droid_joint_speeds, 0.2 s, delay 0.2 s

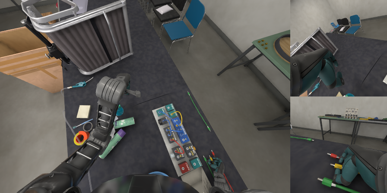R joints -47 8 32 64 -19 21 94, 23 -558 -1, 47 16 -87, 33 -95 1, 11, tips 18 28 107, 17 65 108, 7 43 74, -10 41 66. L joints 20 1 -27 131 -7 -115 23, 450 91 479, 0 0 -100, -100 0 0, 11, tips 18 -28 106, 18 -65 107, 6 -43 75, -10 -41 66. Torso joints 568. Base. Head 0 69. Camera 216 0 956, 36 0 -93, 0 -100 0

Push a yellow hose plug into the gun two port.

[0.07, -0.01, 0.01, -0.10, -0.01, 0.04, -0.05, 1.00, 0.005, 0.006, -0.005, 0.006, -0.009, -0.006, 0.000, 0.000, -0.002, 0.000, 0.000, -0.001, 0.00, 0.00, 0.00, 0.00, 0.00, 0.00, 0.00, 0.88, 0.000, 0.000, 0.000, 0.000, 0.000, 0.000, 0.000, 0.000, 0.000, 0.000, 0.000, 0.000, 0.000, 0.000, 0.000, 0.00, 0.00, 0.00]
